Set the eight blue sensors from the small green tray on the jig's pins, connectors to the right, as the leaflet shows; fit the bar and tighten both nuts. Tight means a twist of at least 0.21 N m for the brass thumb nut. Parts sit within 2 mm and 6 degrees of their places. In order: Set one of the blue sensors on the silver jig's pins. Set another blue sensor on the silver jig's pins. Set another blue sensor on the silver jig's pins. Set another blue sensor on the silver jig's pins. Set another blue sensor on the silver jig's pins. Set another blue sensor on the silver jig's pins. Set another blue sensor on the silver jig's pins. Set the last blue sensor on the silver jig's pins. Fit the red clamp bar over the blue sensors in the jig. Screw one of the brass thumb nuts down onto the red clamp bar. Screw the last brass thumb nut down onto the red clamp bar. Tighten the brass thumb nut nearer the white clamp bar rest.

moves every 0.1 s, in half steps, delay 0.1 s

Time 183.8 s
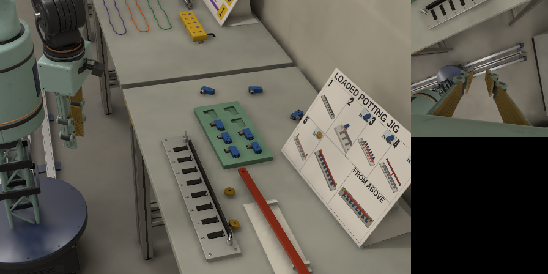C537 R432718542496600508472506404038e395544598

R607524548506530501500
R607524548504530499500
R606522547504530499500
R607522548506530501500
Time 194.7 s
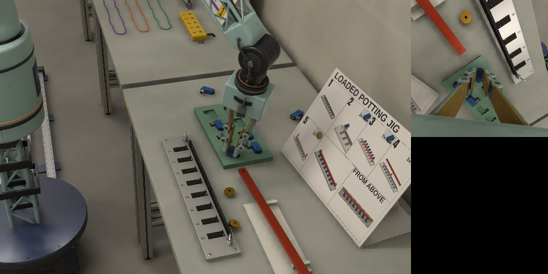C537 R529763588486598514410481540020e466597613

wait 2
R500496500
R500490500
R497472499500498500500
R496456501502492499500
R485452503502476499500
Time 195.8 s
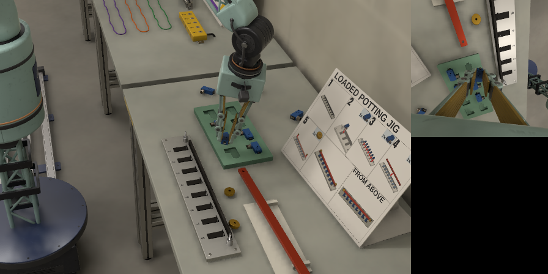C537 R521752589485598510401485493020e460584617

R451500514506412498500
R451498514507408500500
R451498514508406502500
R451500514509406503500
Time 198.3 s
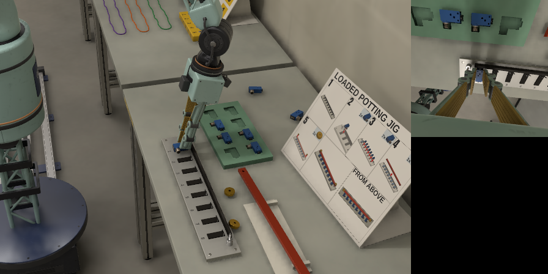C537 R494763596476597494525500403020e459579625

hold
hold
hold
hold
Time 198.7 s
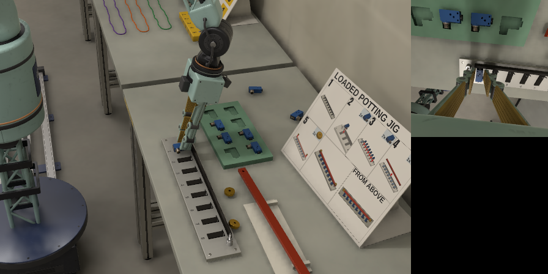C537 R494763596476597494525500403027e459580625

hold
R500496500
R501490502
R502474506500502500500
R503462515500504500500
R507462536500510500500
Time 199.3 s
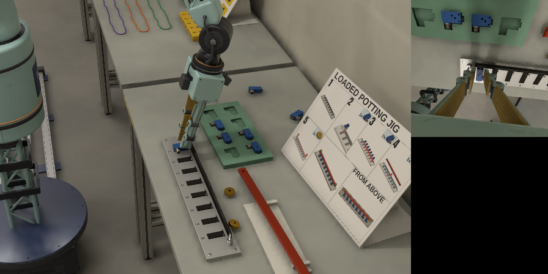C537 R494761597476597494525500403027e458578626

R516470559500516500512
R525482587498522501500
R527494605498526501500
R532500616498530501500
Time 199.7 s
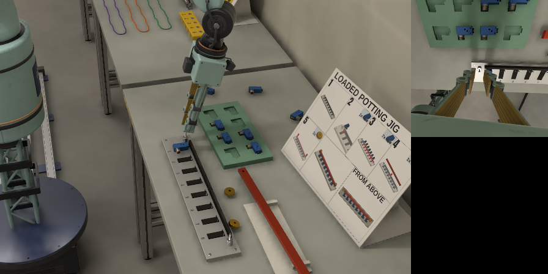C537 R497754609476597495514499401027e457573634

R530500617500532500500
R532500619502530499500
R532502619502530499500
R532502619500532500500
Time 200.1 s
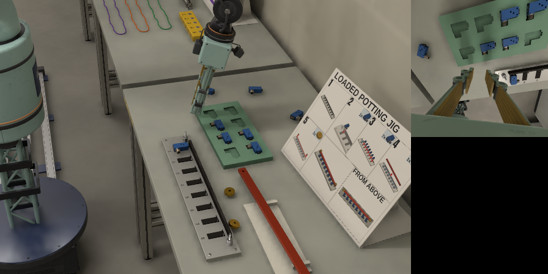C537 R504754634475597498492496400039e462573649

R530502620502532499500
R532500619503530501500
R531502614503530501500
R528506602503526501500
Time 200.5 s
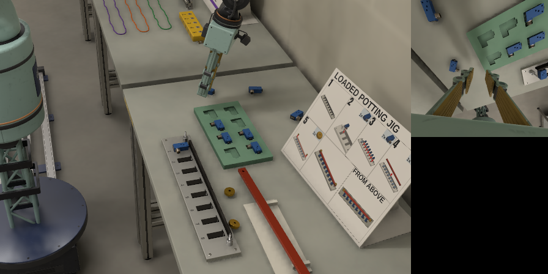C537 R510754659475597501470493405039e465574665

R521512585503522501500
R515522555504516499500
R508530530504510499500
R502524511
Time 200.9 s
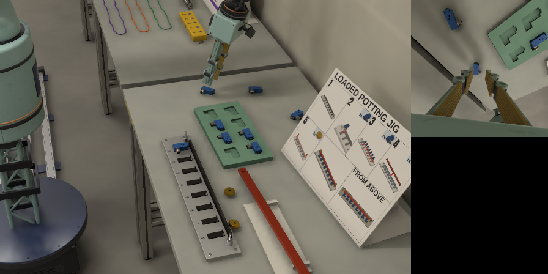C537 R515756677475597504455492411039e469578675

R502514503
hold
hold
hold
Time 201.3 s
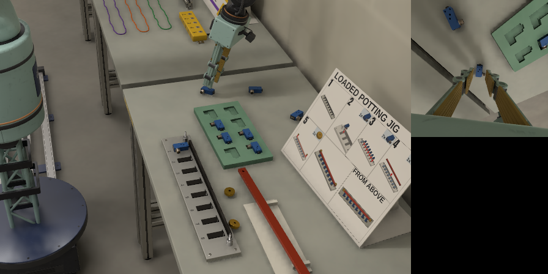C537 R515760679475597506453493412039e471580675

R499506498
R499512498
R500524500
R500532500
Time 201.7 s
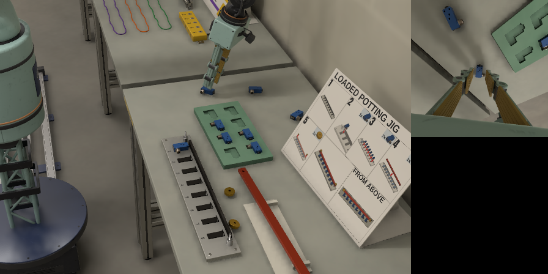C537 R515762679475597506453493412039e472582675

R500530500
R500518500
hold
R500502500
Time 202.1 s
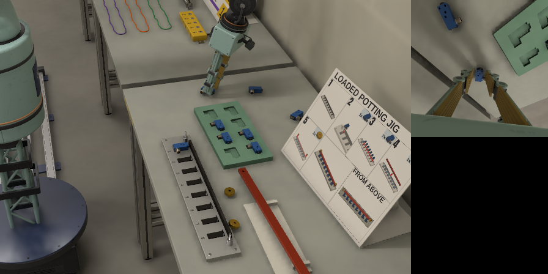C537 R515767679475597506453493412039e474585675

hold
R500500500500500500470
R500500500
hold
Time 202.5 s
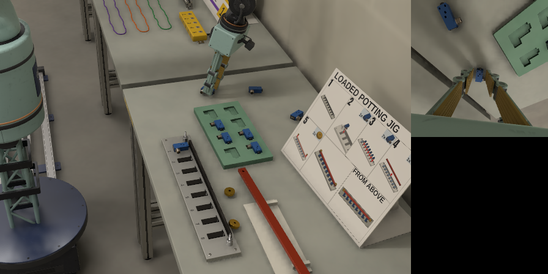C537 R515767679475597506453493412037e474585675

hold
hold
hold
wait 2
R500496500
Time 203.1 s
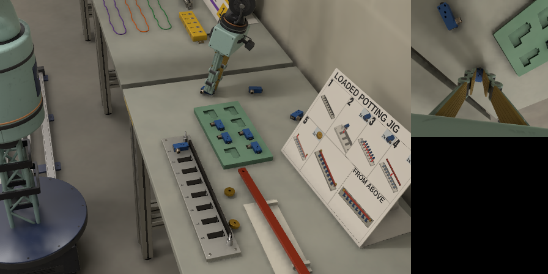C537 R515767679475597506453493412020e474585675

R500488500
R499470498
R499452491500498500500
R495440472500494500500
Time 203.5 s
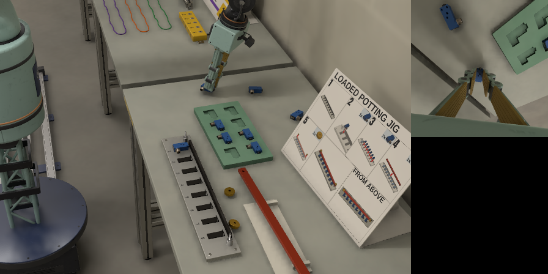C537 R515763678475597506453494412020e472583675

R490440449502488499500
R485458421503482501500
R481478400501478502500
R480496384501474502500
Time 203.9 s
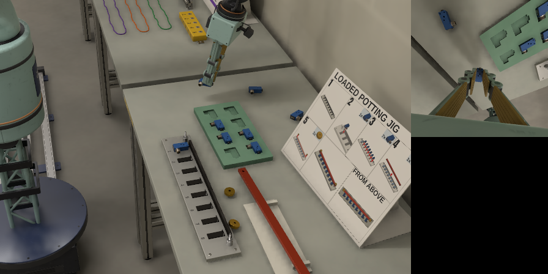C537 R512752662476597505465496406020e464573665

R478500378500472500500
R477502376499472498500
R477502376497472499500
R477500376497470502500
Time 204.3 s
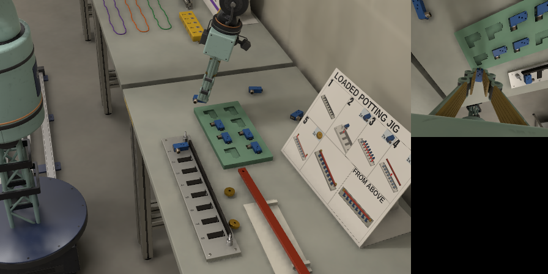C537 R507751636477597503484499401020e461572649

R478500378497470502500
R478502378498470501500
R478502378497472499500
R477502376497472499500
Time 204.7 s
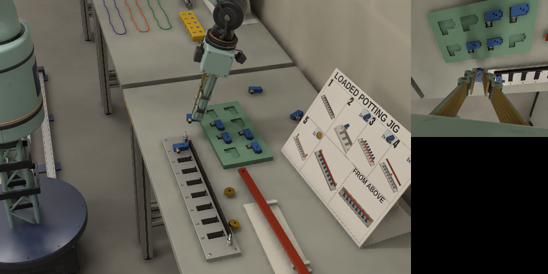C537 R503751613476597500503500400020e459573638

R478504382497472502500
R480510395497474502500
R485520414496480501500
R491530443496486501500
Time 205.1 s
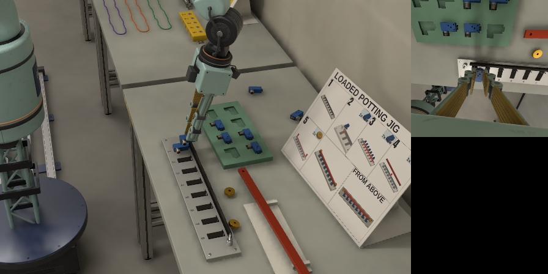C537 R499753590476597497522502402020e455575624

R496536469496492501500
R499532488
R501518497
R501506502
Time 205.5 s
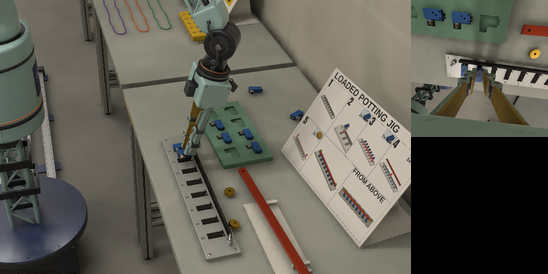C537 R498759583476597494527501404020e457580618

hold
hold
hold
R500504500
R500510500
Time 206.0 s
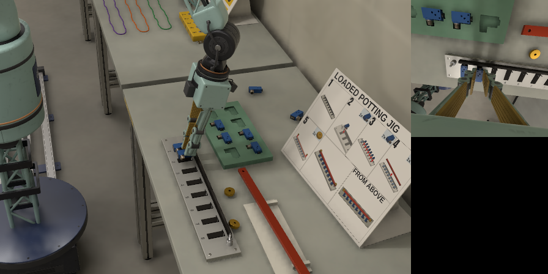C537 R498759584476597493527500404020e457581619

R500516500
R500518500
R500514500
R500510500500500500515
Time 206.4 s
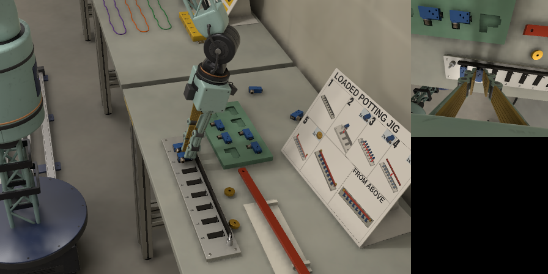C537 R498762584476597494527500404020e459582618

R500504500500500500506
hold
hold
hold
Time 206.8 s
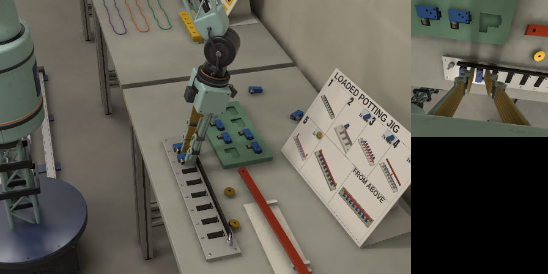C537 R498764584476597494527500404027e459583618

hold
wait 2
R500496500
R500490500
R503474505
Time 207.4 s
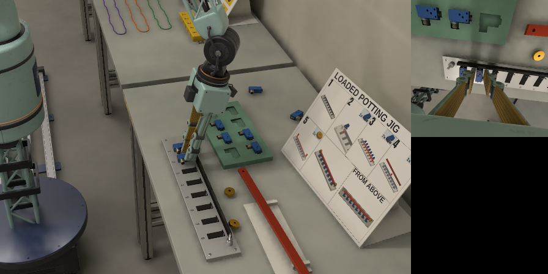C537 R498763584476597494527500404027e459583618

R509462513
R520460533500502500500
R532470555498506501512
R548484579498508501500
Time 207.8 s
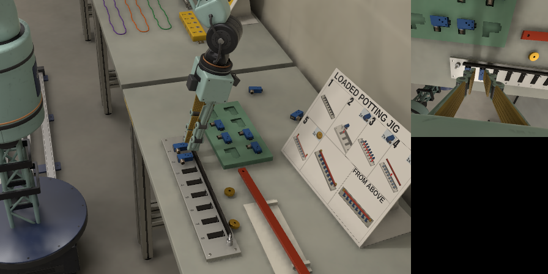C537 R501756588477597494525500403027e457579621

R559494598498508501500
R561500606498508501500
R565500608499508498500
R566500610499508498500
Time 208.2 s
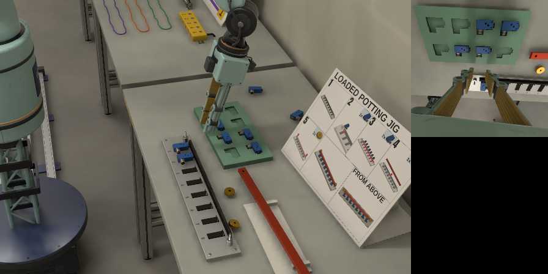C537 R513754609475597493520497402039e463579635

R566500610502508499500
R565502611502510499500
R564502606501510497500
R565500608501508497500
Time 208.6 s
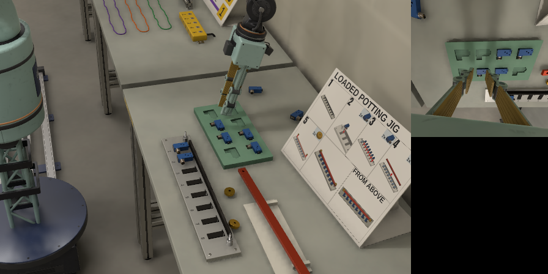C537 R527754633475597492513496401039e470583651

R565500608502508499500
R565502608501510497500
R566502610501510497500
R565500608501508497500
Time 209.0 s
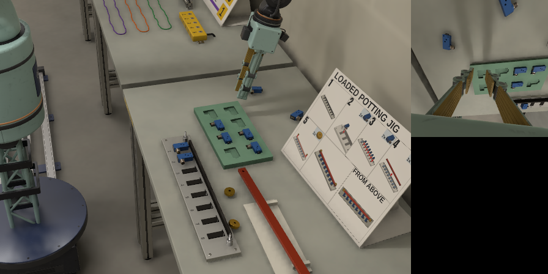C537 R541754656475597492506494400039e476590666

R564504602501508497500
R555508593501508497500
R547512577502506499500
R531522549503504498500
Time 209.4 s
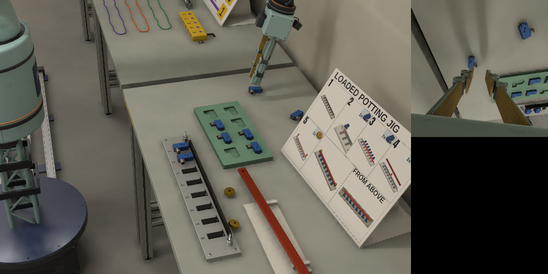C537 R554754678475596492501492400039e482599680

R517530525
R507526507502502496500
R503516501
hold
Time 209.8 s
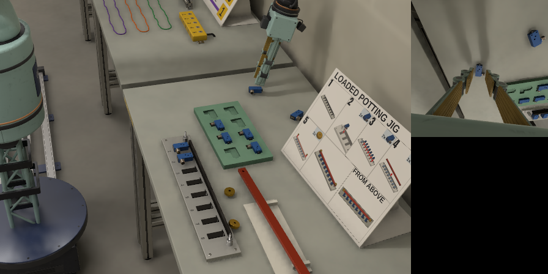C537 R557760683475596493499493400039e485605684

R499500498
hold
hold
R500504500
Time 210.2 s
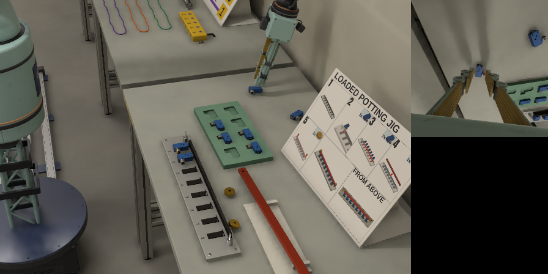C537 R557760683476597494499493400039e485605684

R500512500
R501524502
R501532502
R500528500
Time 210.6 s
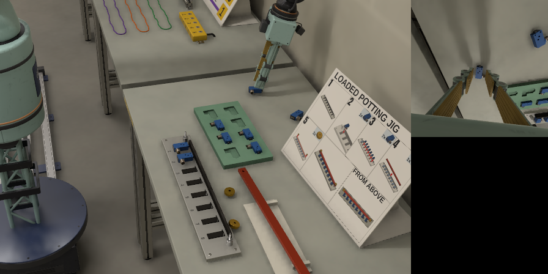C537 R557763683475597494499493400039e486607684

R500518500
hold
R500502500
hold
